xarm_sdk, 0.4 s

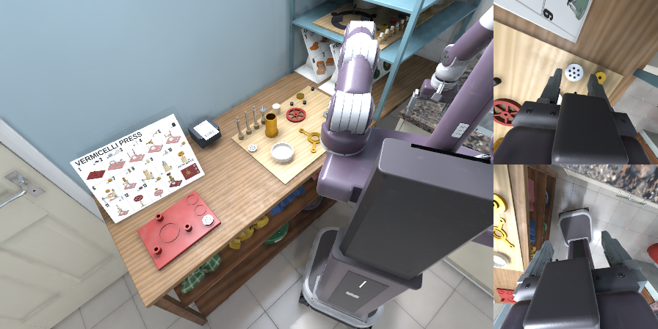R 371 -50 243, 0 0 -100, 0 -100 0, 94. L 580 245 67, 19 -4 -98, -24 -97 -1, 52. Base. Camera -508 167 948, 51 34 -79, 41 -90 -12
right.set_servo_cartesian([370.8, -49.6, 243.4, 179.9, 0.1, 0.0])
right.set_gripper_position(850)
left.set_servo_cartesian([580.2, 245.2, 66.7, -179.6, -11.3, -14.0])
left.set_gripper_position(466)
base.move(0.0, 0.0, 0.0)

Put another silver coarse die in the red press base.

right.set_servo_cartesian([370.5, -49.3, 243.4, 179.9, 0.1, 0.0])
left.set_servo_cartesian([583.3, 244.2, 57.6, -179.6, -12.1, -14.4])
base.move(0.1, 0.0, 0.0)
